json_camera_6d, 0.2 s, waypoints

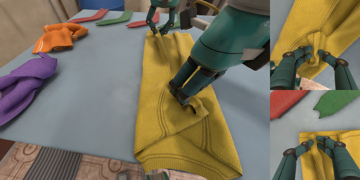R 97 -245 399, 3 40 91, 99 12 -9, 7, tips 0 -12 145, 12 11 146, -12 11 146. L 117 6 210, 0 58 81, 90 -35 26, 15, tips 0 17 146, 12 -15 147, -12 -16 147. Base. Head -11 54. Camera 209, 0 -58 -81
{"right": {"position": [0.097, -0.245, 0.399], "rotation": [0.142, -0.907, 0.396, 0.989, 0.118, -0.085], "gripper": 0.007, "thumb": [0.000, -0.012, 0.145], "index": [0.012, 0.011, 0.146], "middle": [-0.012, 0.011, 0.146]}, "left": {"position": [0.117, 0.006, 0.210], "rotation": [-0.437, -0.732, 0.523, 0.899, -0.354, 0.256], "gripper": 0.015, "thumb": [0.000, 0.017, 0.146], "index": [0.012, -0.015, 0.147], "middle": [-0.012, -0.016, 0.147]}, "base": [0.000, 0.000, 0.000], "head": [-0.200, 0.949]}

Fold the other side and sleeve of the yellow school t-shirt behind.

{"right": {"position": [0.108, -0.243, 0.398], "rotation": [0.142, -0.907, 0.397, 0.989, 0.118, -0.085], "gripper": 0.023, "thumb": [0.000, -0.023, 0.146], "index": [0.012, 0.022, 0.147], "middle": [-0.012, 0.022, 0.147]}, "left": {"position": [0.129, 0.003, 0.212], "rotation": [-0.437, -0.732, 0.523, 0.900, -0.354, 0.255], "gripper": 0.028, "thumb": [0.000, 0.023, 0.145], "index": [0.012, -0.022, 0.147], "middle": [-0.012, -0.022, 0.147]}, "base": [0.000, 0.000, 0.000], "head": [-0.200, 0.949]}
